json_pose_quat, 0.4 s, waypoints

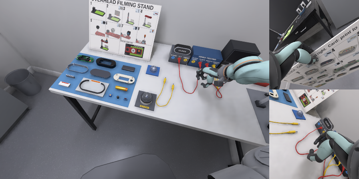R 416 -430 883, 0 5 -100, 100 -2 0, 11, tips 14 23 91, 14 56 92, 5 36 62. L -127 630 769, -1 -1 -100, 0 -100 1, 0, tips 11 -38 104, 17 -47 104, 4 -49 105. Base. Head -14 46. Camera 154 -20 1318, 55 -17 -82, -24 -97 4
{"right": {"position": [0.416, -0.430, 0.883], "rotation": [0.019, -0.713, -0.701, -0.018], "gripper": 0.011, "thumb": [0.014, 0.023, 0.091], "index": [0.014, 0.056, 0.092], "middle": [0.005, 0.036, 0.062]}, "left": {"position": [-0.127, 0.630, 0.769], "rotation": [0.005, 1.000, -0.002, -0.003], "gripper": 0.000, "thumb": [0.011, -0.038, 0.104], "index": [0.017, -0.047, 0.104], "middle": [0.004, -0.049, 0.105]}, "base": [0.000, 0.000, 0.000], "head": [-0.249, 0.798]}

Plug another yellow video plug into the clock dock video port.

{"right": {"position": [0.416, -0.431, 0.883], "gripper": 0.012, "index": [0.014, 0.056, 0.091]}, "left": {"position": [-0.127, 0.630, 0.770], "rotation": [0.005, 1.000, -0.002, -0.002], "thumb": [0.014, -0.063, 0.090], "index": [0.017, -0.029, 0.095], "middle": [0.003, -0.038, 0.100]}, "base": [0.070, -0.067, 0.000]}
